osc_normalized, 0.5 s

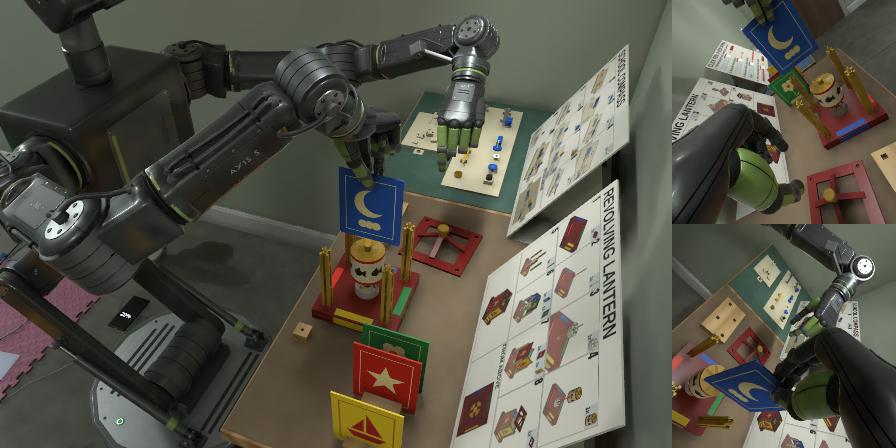R 539 -40 1080, 24 4 -97, -1 100 4, 0, tips 15 41 124, 23 54 125, 6 54 125, -10 43 56, -22 42 50. L 602 191 980, 1 -21 -98, -7 98 -21, 22, tips 15 -21 124, 15 -73 125, 7 -43 74, -10 -40 66, -22 -39 59. Base. Camera 747 -643 1540, -30 70 -65, 92 38 -2

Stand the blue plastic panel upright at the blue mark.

[-0.056, 0.301, -0.013, 0.000, 0.000, 0.000, 1.00, 0.000, 0.000, 0.000, 0.000, 0.000, 0.000, 0.000, 0.000, 0.000, 0.000, 0.000, 0.000, 0.000, 0.000, 0.000, 0.000, 0.000, 0.000, 0.000, 0.000, 0.000, 0.54, 0.000, 0.000, 0.000, 0.000, 0.000, 0.000, 0.000, 0.000, 0.000, 0.000, 0.000, 0.000, 0.000, 0.000, 0.000, 0.000, 0.000, 0.000]
